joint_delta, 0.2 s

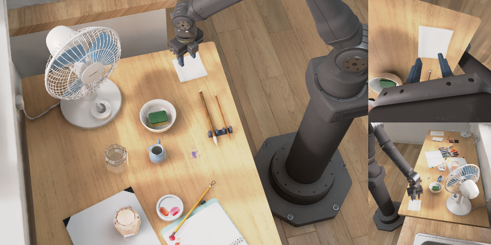R joints 24 41 93 -1 47 40, 489 -216 82, -3 -1 -100, -89 -45 3, 42. Camera 730 806 1511, -11 -48 -87, -97 23 -1

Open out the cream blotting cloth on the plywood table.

R555505512492490602500
